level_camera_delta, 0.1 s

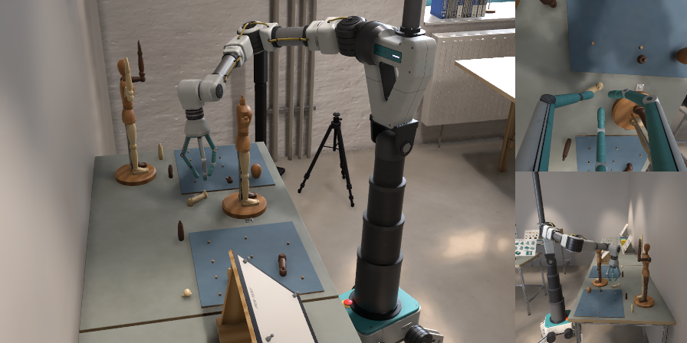R -188 968 1800, 10 99 -13, 96 -13 -25, 33, tips 0 -23 199, 20 11 199, -20 11 199. Base. Camera 1050, 0 47 88, 100 0 0

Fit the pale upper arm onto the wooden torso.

R500529500498497500499t500500500i500500500m499500499 B500500500
